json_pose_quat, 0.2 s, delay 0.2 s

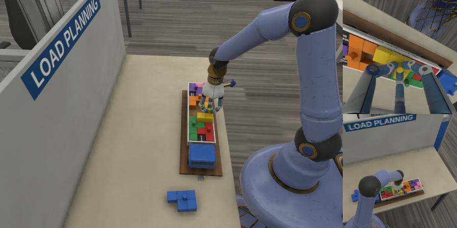R 323 -287 123, 1 4 -100, 9 100 4, 10, tips 0 -13 146, 11 6 146, -12 7 146. Base. Camera 454 403 803, 4 -69 -72, -100 -6 1
{"arm": {"position": [0.323, -0.287, 0.123], "rotation": [0.004, 0.043, 0.999, 0.021], "gripper": 0.010, "thumb": [0.000, -0.013, 0.146], "index": [0.011, 0.006, 0.146], "middle": [-0.012, 0.007, 0.146]}, "base": [0.000, 0.000, 0.000]}

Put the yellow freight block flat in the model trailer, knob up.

{"arm": {"position": [0.323, -0.287, 0.114], "gripper": 0.000, "thumb": [0.000, 0.002, 0.138], "index": [-0.008, -0.003, 0.134], "middle": [0.007, -0.005, 0.133]}}
